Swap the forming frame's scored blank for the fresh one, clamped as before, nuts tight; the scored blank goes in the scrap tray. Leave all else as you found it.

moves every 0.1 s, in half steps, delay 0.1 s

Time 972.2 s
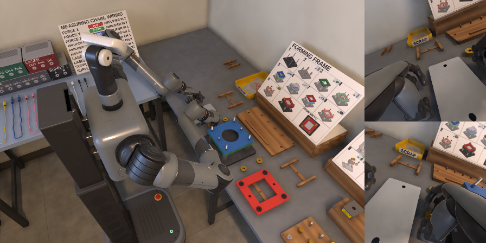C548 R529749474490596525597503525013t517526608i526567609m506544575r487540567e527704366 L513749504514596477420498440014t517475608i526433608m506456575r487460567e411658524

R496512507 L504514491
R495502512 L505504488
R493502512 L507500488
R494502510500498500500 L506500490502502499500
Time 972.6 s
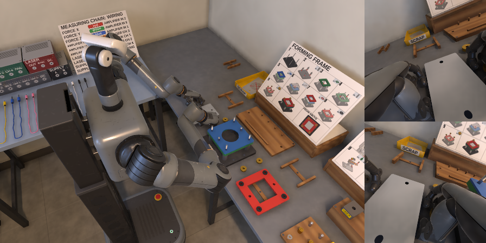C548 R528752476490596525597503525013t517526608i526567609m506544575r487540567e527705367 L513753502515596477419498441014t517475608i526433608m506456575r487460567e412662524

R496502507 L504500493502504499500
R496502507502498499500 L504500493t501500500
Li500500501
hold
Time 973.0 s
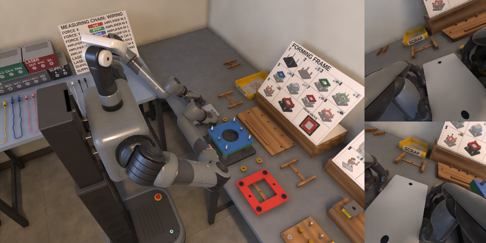C548 R528752477491596525596502527013t516526607i526567609m506544575r487540567e526705368 L514753501515596478419499442014t516475607i526433609m506456575r487460567e413662524

L502500493
Rt503499501
R497502505500498500500i500501500
R496502507500496500500 L502500493500504500500t502500501
R496498507500494500500t504499500m500500501 L504496491500508500500
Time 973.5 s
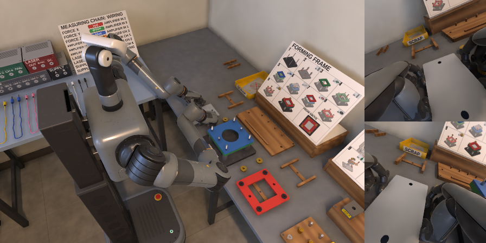C548 R528752477491596526596502527013t516525608i526567609m506544575r487540566e526705368 L514753501515596478419499442013t516474607i526433609m506456575r487460567e413662524

R496478507r500501501 L504476491t503500500
R496452507 L504452491i500501499
R493420506t503500500e515476510 L503422489
R495400503e522466513 L505400486
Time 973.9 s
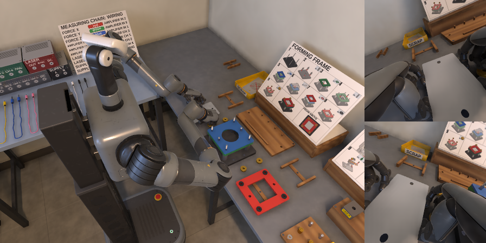C548 R528748478490596525596502529014t517525608i526567609m506544575r487541567e527704368 L514748501514596477417499444013t517474608i526432609m506456575r487460567e411659524

R502396493r500499499 L510396477
R513402478 L520404459
R528436449i500499500 L536440432498502501500
R542470425e519488424 L552472407e565542520
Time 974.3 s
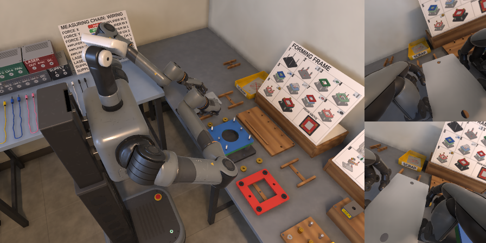C548 R530728475490596525596502529014t517525608i526568609m506544575r487540567e532698367 L516727498514596477417499444013t517474607i526433609m506456575r487460567e408647522

R551490412e514490405 L560492393500502500500e591562521
R552496409e507488401 L562496390t503501501e603570514
R548498410e498486401 L560498393i500501501e611570503
R547498411e493482403 L558498393e616564492
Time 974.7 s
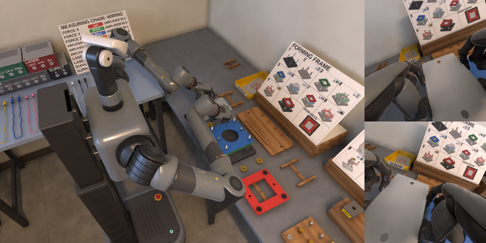C548 R541724456490596526596502529014t517525608i526567609m506544575r487540566e535695347 L527724479514596477417499444013t517474608i526433608m506456575r487460567e424658526

R547498413498498501500 L556500394e617560479
R548498415 L557500396t503500500e614550469
R539502428 L550502408e598538465
R529508445 L539508423i500499500e578532467
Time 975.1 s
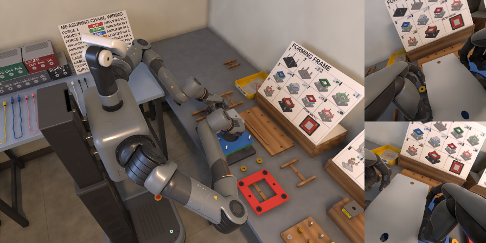C548 R553724435490596525596503529013t517525607i526567609m506544575r487540566e532690324 L539724459514596477417499445014t517475608i526434609m506456575r487460567e448670522

R515516469 L524518450t504500500e549526474
R502522491t504500500 L511524472e525518485
R495516503i500499499 L504518484
L503506489
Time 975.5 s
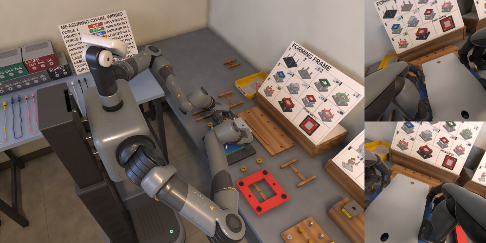C548 R558728426490596525596503529013t517526607i526567609m506544575r487540566e528687315 L544728450514596477417499445014t517475608i526433609m506456575r487460567e458675517

Lt504500499
R492498508
Rt503499501 L501500489
R490504511499496502500 L499506488499498502500t504500500i500500499
R490510509499494504500i500500501 L495512489497496503500
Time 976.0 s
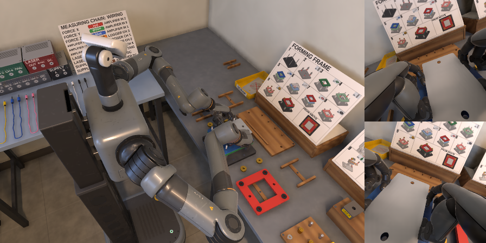C548 R558729425490596525596503529013t517526607i526567608m506544575r487540566e528688315 L545729450514596477417499445013t517474607i526433609m506456575r487460567e458676517

R490512509499494502500 L497512488t504500501
R490510509 L499510488
R490506509i500499500 L501508489501500502500
R492506510 L502506491i500500501
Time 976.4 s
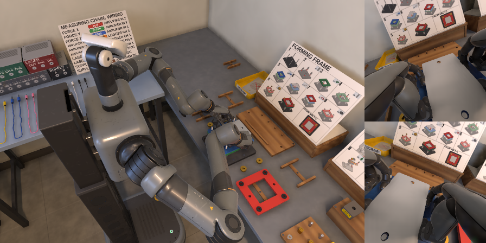C548 R558731425487596523595505531013t517526608i526568609m506544575r487540566e527688315 L544731449513596476418497443013t517474607i526433608m506456575r487460567e458677517

R492504510 L502504491
hold
hold
hold
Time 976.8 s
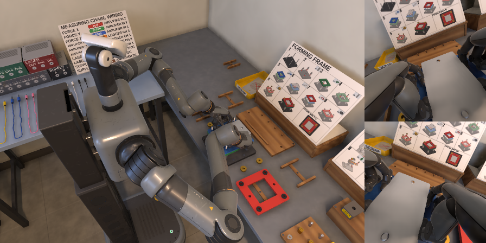C548 R558732426487596524595505532013t517526608i526567609m506544575r487540566e527689315 L543732449513596476418497443013t517474607i526433609m506456575r487460567e458678516

R492498508499500504500t504499500 L502494491499500504500
R490496509496500507500 L502492491496502507500t505500501
R492498508497500505500 L502498491
R492504508 L504504491
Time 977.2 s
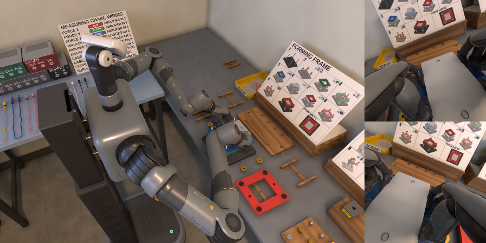C548 R558732426484596522595509531013t517526607i526567609m506544575r487540566e528688316 L543732449509596474418493444014t517475608i526433609m506456575r487460567e458677517

Lt505500500
hold
Rt505499501
Li500501500
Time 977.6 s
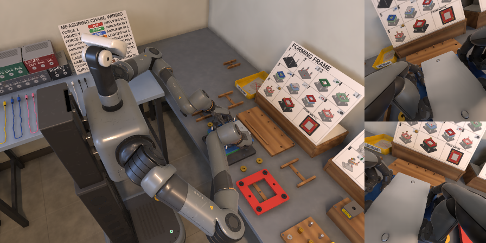C548 R558732426484596523595508531013t517525607i526567609m506544575r487540566e528688316 L543733449509596474418493444013t517474608i526433609m506456575r487460567e458677517

hold
R492502508499500502500 L502498491501500502500
R491500506500498506500 L503494489501500504500t505500500
R493500506500498508500 L503490489502500506500
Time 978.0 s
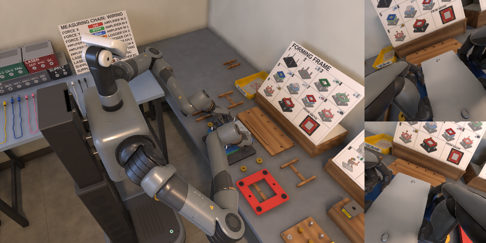C548 R557732426483596522594509531014t517525608i526567609m506544575r487540566e528688316 L543733449508596474418492444013t517474608i526433609m506456575r487460567e458677517

R495504505 L503494489502500506500
R493508506t505500500 L504502491t505501500
R493508506i500501501
L501500489i500500499
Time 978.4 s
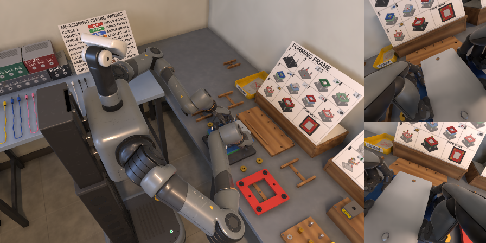C548 R557732426480595523594511532013t517525608i526566608m506544575r487540566e528688316 L543732449506597475418490444013t517474608i526433609m506456575r487460567e460677516

hold
Ri500502502
hold
R494508508501500510500 L504494491500498508500
R494508510500500516500 L504490491502496516500
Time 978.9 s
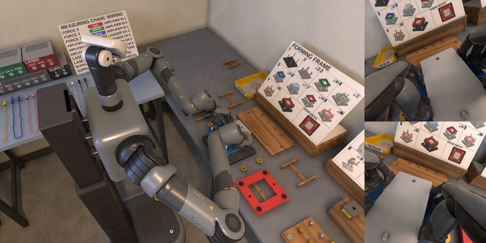C548 R557732426481595523594511533013t517525608i526566608m506544575r487540566e528688316 L543732449506597475418490444013t517474607i526433608m506456575r487460567e460677516

R494514508499500513500 L504496493t505502500i500500501
R494520508500500506500i500503503 L504506493
R494524508 L504510493
R494526508t506500500 L504510493
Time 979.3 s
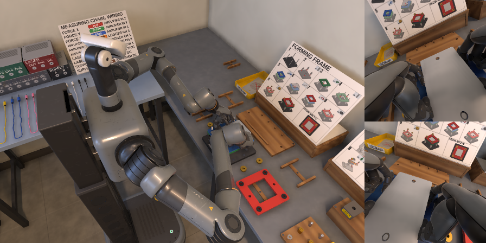C548 R557732426475594525593516534013t517525608i526565608m506544575r487540566e528688315 L543732449499597476420486442013t517475607i526433609m506456575r487460567e462676515

Ri501505503 L504508493t505501501i500499500
R493526506i501506504
Ri501507504
hold
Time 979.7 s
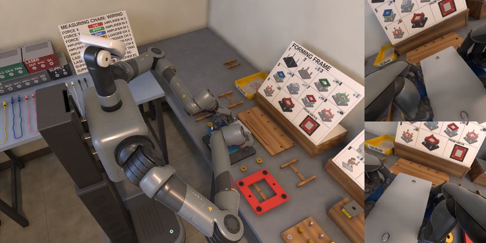C548 R557732426476594526593515534012t517526608i526565607m506544575r487540566e528688315 L543733449500597477420486442013t517474608i526434608m506456575r487460567e462676515

Ri501508505
R497516505495500505500 L502504493i500498502
R498508501497500505500i501509505 L503502495
R502504499499500502500 L501500498501500502500
R505504497500500500500 L502500499
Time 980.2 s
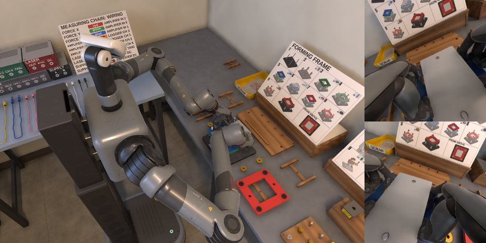C548 R557732426475593525593515535013t518526608i526566609m506544575r487540566e528688315 L543732449500597476420486442013t517474608i526433609m506456575r487460567e462676515

R507504496t504500499 L501500502
R507504494i501507503 L501500502
R509504494t501500499 L499500502
R509504494 L499500504i500501499
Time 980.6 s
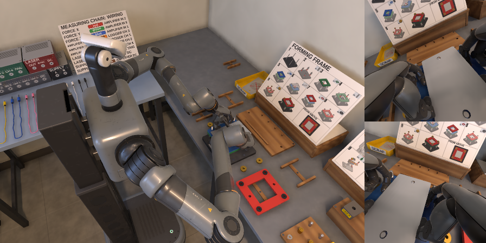C548 R558731425476593526592514536014t521526607i526568611m506544575r487540566e527687313 L543732450500597477419486442014t520475608i526432610m506456575r487460567e462676515

R508506492t499500501i501505501 L497502505t500501500
R507506494t498500501 L498502507t499500500
R505506495t497500501i500503500 L498502507t497499500
R504504493498502501500t497500500 L498500507t496499500
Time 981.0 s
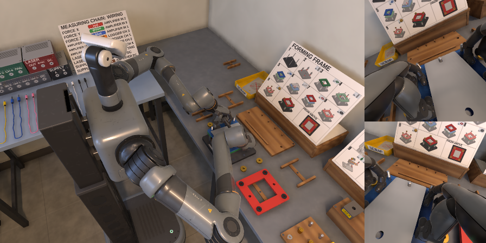C548 R559731424476593526593514535015t520525607i526570610m506544575r487540566e527686313 L542732451499597477420486442015t521476608i526433609m506456575r487460567e461676516

Ri500501500 Le499492502
hold
R503504497i500499500 L500500500
hold
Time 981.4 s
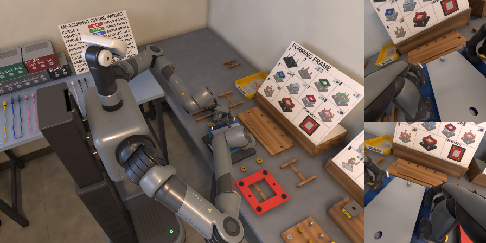C548 R559731423476594526593515535015t517525607i526571610m506544575r487540566e527686312 L542732452499597477420486442014t517475608i526433609m506456575r487460567e460674516

Ri500499500
R501502496498510501500i500498500
R499500498500516500500i500498500
R499500502500518500500
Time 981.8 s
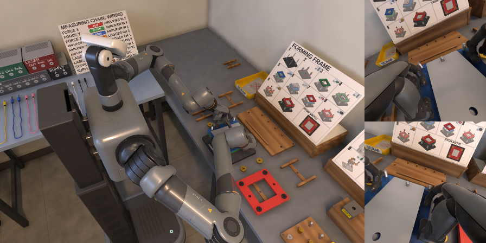C548 R560731423477594526594515532014t517525607i526569610m506544575r487540566e527686312 L542732451499597477420486442014t517475608i526433609m506456575r487460567e460674516

R499500504500518500500
R497500505i500499499
hold
R499500502
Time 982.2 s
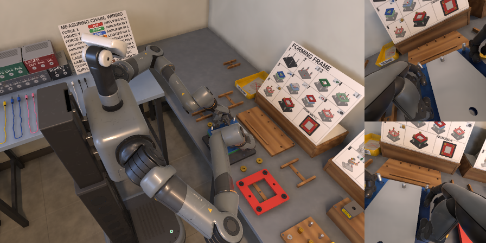C548 R560731423479594529597515521013t517526607i526567609m506544575r487540566e526689314 L542732452499597477420486442014t517475608i526433609m506456575r487460567e460674516

R499498502
hold
R499500502
R501500502500502500500
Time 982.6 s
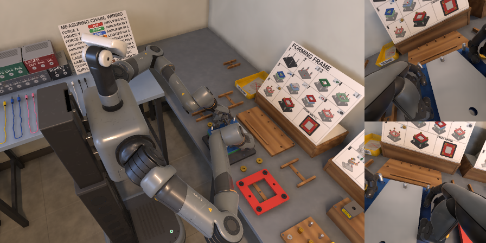C548 R559731424479594529597515521013t517526607i526567609m506544575r487540566e527689314 L542732452499597477420486442014t517475608i526433609m506456575r487460567e460674516

R500500500
hold
hold
hold
R499500502
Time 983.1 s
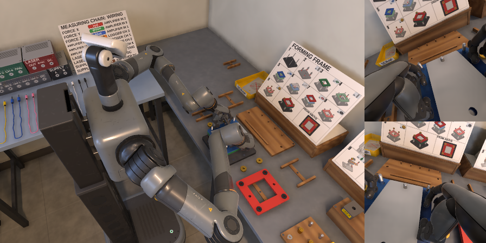C548 R559731424480594529597515520013t517526607i526567609m506544575r487540566e527689315 L542732452499597477420486442014t517475608i526433609m506456575r487460567e460674516

hold
hold
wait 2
R499500502
hold
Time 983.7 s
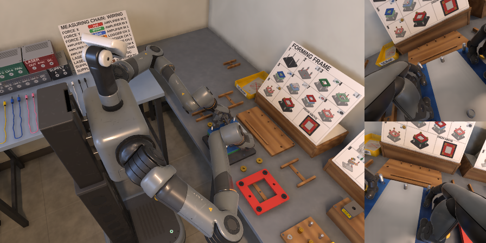C548 R559731424480594529597515520013t517526607i526567609m506544575r487540566e527689315 L542732452499597477420486442014t517475608i526433609m506456575r487460567e460674516

R500500500
hold
R499496498 L500496500
R499472498 L500474500
R503448497e512472497 L499448498
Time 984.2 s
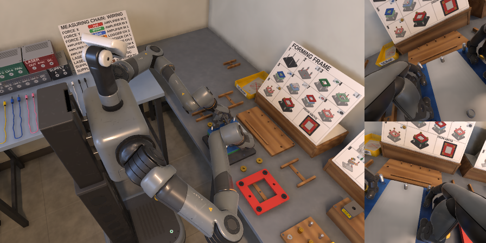C548 R559731425480594529597515520013t517526607i526567609m506544575r487540566e527689315 L542732452499597477420486442014t517475608i526433609m506456575r487460567e460674516

R506436492499496498500e512462493 L499432496
R509434487499490496500t500498500i500503500 L504430491501504498500t500502500i500498500
R517458471497472490500 L511452472505522497500
R527482455497452482500t500497500 L520476451511544493500t500503500i500497500
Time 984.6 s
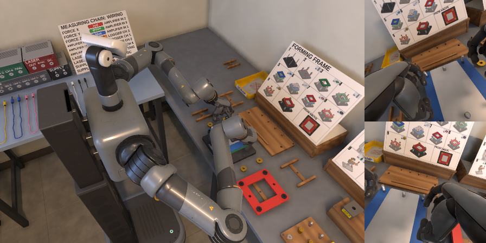C548 R560719423480594528596513524014t517525607i526567609m506544575r487540566e529683313 L542719451500597477419487443014t517475608i526432609m506456575r487460567e461669517

R533496444497444480500t500497500i500503500 L525492437514556490500t500503500i500497500e531492483
R533498439496442478500t500497500 L526498433516558490500e534492481
R534500441496442478500t500496500i500504500 L523500432516558490500t500504500i500497500e536494478
R533500444496442478500 L524500434515558488500t500503500e535496476
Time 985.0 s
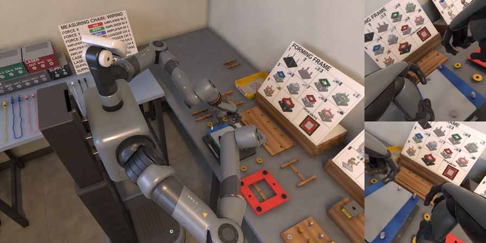C548 R567716411485597518581501559019t517522607i526571609m506544575r487540566e523672302 L546716439499599487403496476020t517479608i526429609m506456575r487460567e468667513

R532500442498442478500t500496500i500504500 L524500434513558488500t500504500i500496500e534496474
R533500439496442478500 L526500433513558488500t500502500i500498500e533494475
R533500439496442476500t500496501i500504501 L525500431513558488500t500504501i500496501e534490472
R533500439496442478500 L523502432513556488500t500502500i500498500
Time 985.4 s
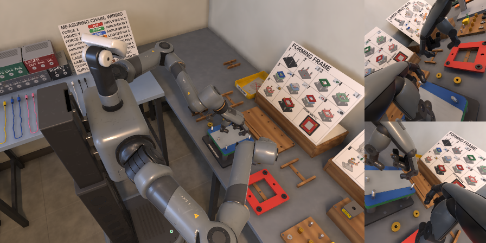C548 R574716398496599511548492587026t517517607i527576609m506544575r487540566e517661296 L552716424505600497402505520026t517483608i527425609m506456575r487460567e476665508

R535502437497446480500t500497502i500503502 L526502429512552491500t500504502i500496502
R538504432497448480500 L529504424512548491500
R543508420497450482500 L532508413512546491500i500498501
R549512412496454485500 L535514406510544491500e551492428
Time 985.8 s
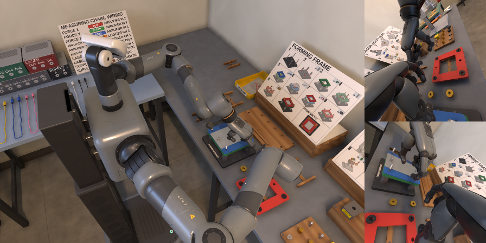C548 R583717384509599510508490599031t517514609i527579611m506544575r487540566e516659294 L558716409513599504418508557031t517486610i527421611m506456575r487460567e485663499

R549530414496456485500 L534534410508540492500e546498425
R542552425496460485500 L527556424509534494500e535514431
R526574452497474490500 L517574454505520495500e521538449
R511582478 L507582481
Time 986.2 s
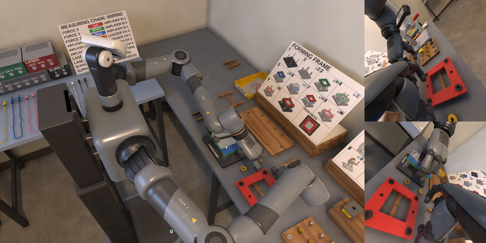C548 R593723366517598512475493596032t517514609i527580611m506544575r487540566e517666296 L565723390520598507440506579032t517487610i527420611m506456575r487460567e495663483

R500570494 L501570498
R500544500 L499546502498500501500
R500522500 L498524501
hold
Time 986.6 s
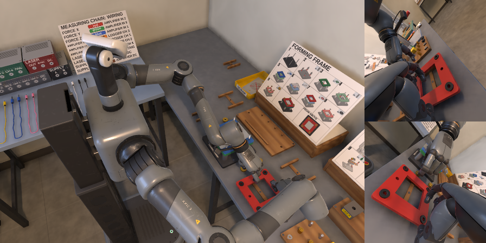C548 R595738363518598512470493595032t517514609i527580611m506544575r487540566e519673298 L566738388521598507442507581032t517487610i527420611m506456575r487460567e495672479

hold
R498500501
R499502502 L501502502
R497512505 L501512498500502500500
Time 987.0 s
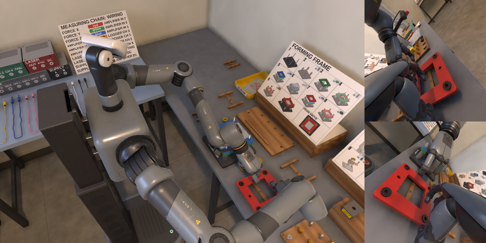C548 R595739363518598512470494595032t517514609i527580611m506544575r487540566e519674298 L566739387521598506442507581032t517487610i527420611m506456575r487460567e495672479

R496524509500502500500 L502526493
R498532509 L503534495
R500534506 L501534498
R499530502 L500528500
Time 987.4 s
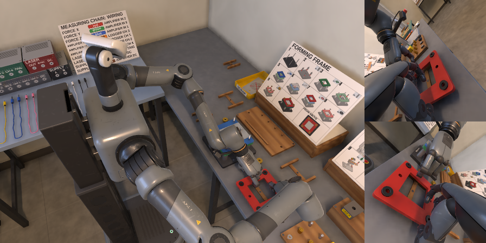C548 R594743365518598512471494596032t517514609i527580611m506544575r487540566e519676299 L566743386521598506443507582032t517487610i527420611m506456575r487460567e495675477

R499524502t500502498i500497498 L500522500t501497498i500503498
R500516500t500508498i499492498 L500516500t500492498i499509498
R500510500t500511499i499488499 L500510500t500489498i499512498
Rt500511500i499489500 L500506500t500490499i499511499
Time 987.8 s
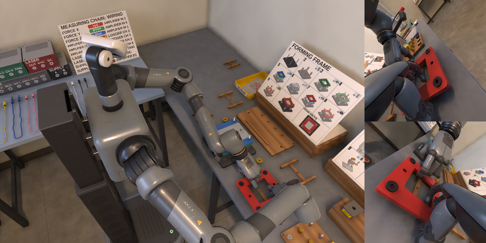C548 R594749365518598512471494596027t517516608i527576609m506544575r487540566e519679300 L566748386521598506443507582027t517484609i527424610m506456575r487460567e494679475

Rt500504500i500499499m500500499 Lt500495500i500500499
Rt501500498i500496497m500500498r500500499 Lt501501499i500503498m500500499r500500499
Rt501505497i499491495m500500497r500500497 Lt501496498i499508496m500500497r500500497
Rt501508497i499487495m500500497 Lt501491497i499514495
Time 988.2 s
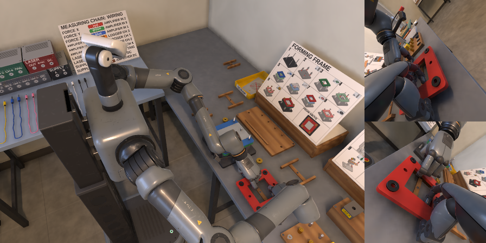C548 R594749365518598512471494596018t517523608i526572609m506544574r487540566e519679300 L566749386521598506443507582018t517477608i526428609m506456575r487460567e494679475

Rm500500497r500500497 Li499512495m500500497r500500497
R501496496t501511497i499485495m500500497r500500497 L498496501t502488496i499514495m500500497r500500497
R501478496m500500497r500500497e500478494 L498478501m500500497r500500497
R501454496m500500497r500500497e499470490 L500454500m500500497r500500497
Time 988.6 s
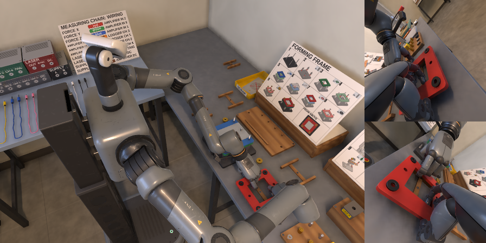C548 R594749366518598512471494596017t517524607i526570609m506544570r487540562e519679300 L566749386521598506443507582017t517477607i526430608m506456571r487460563e494679475

R501424498m500500497r500500497e496464486 L501424502m500500497r500500497e506450515
R500406500m500500497e496458486 L497406503e507436517
R498394507e497452488 L496396507m500500497r500499498e504432522
R494398516m500500497r500501499 L490398517e496438530
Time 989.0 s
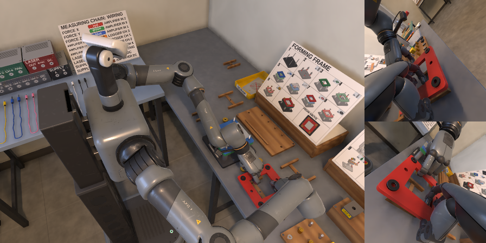C548 R594736365518598512472494596016t517524608i526570609m506544567r487540559e518672298 L567735386521598506443507582017t517476607i526430609m506456567r487460559e496670478

R482422542 L479422545e482450550
R469448570 L467450571m500499498r500499499e465464571
R462472589m500501499r500501499 L460476589e450478584
R461488595 L457492596e445486581
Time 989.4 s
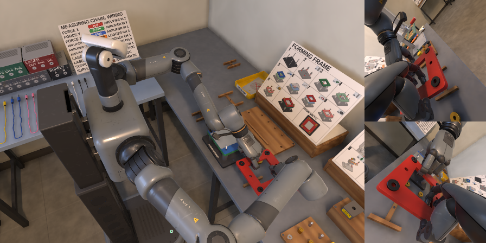C548 R590720374518598512472494596017t517524608i526570609m506544564r487541558e519665297 L563719395521598506443507582017t517476607i526430609m506456564r487459558e492660488

R459498596 L456502597e438488579
R459500596 L456502597e431488574
R459498594 L456500597e425482570
R459496594 L456500597e421478562
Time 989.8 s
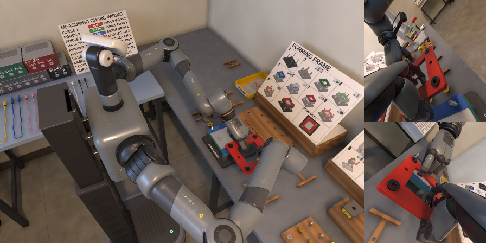C548 R581719395518598512471494596017t517524608i526570609m506545563r487542557e523668301 L554718416521598506443507582017t517476607i526430609m506455563r487458557e478657506

R461496593 L455500595e421474552
R462498591 L456502592501498502500e419474546
R467496579 L462500583
R473496567501498498500 L467500571
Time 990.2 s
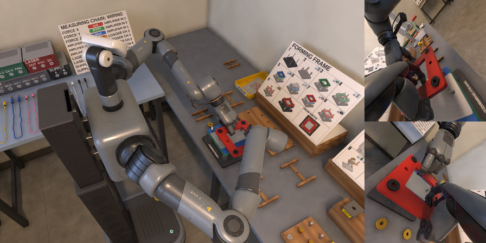C548 R572719416518598512471494596017t517524608i526570609m506545563r487542557e530673310 L545719436521598506443507581017t517476607i526430609m506455563r487458557e461652517

R480496549 L475500552
R488496532 L483500536
R496498516 L491500519
hold
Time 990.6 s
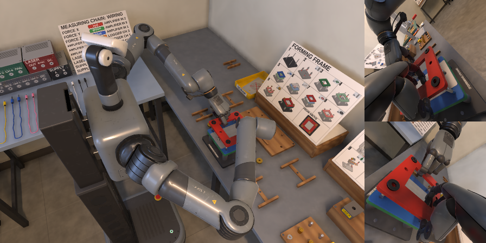C548 R567719428518598512470494595017t517524608i526570609m506545563r487542557e533676317 L540719448521598506442507581017t517476607i526430609m506455563r487458557e451649522

hold
hold
R503506497499500498500 L498510501501498496500
R504514499499498496500 L496522501
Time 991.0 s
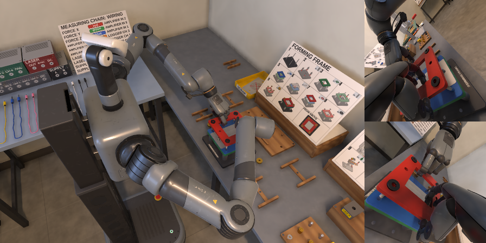C548 R567719428518598512470494595017t517524608i526570609m506545563r487542557e533676318 L539719449521598506442507581017t517476607i526430609m506455563r487458557e450649522

R504516499499498496500 L496524501499498496500
R504512499 L499516502
R503510497 L499514502
R503508495 L498512501
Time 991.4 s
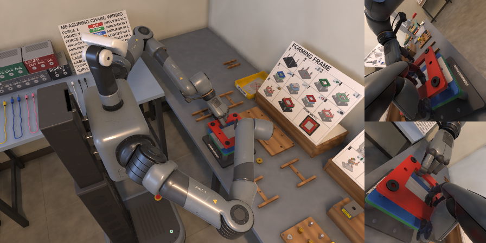C548 R567723429520597512469495595017t517524608i526570609m506545563r487542557e533678318 L539723449523597506441509580017t517476607i526430609m506455563r487458557e450653522

hold
R503500497
L501500502
hold
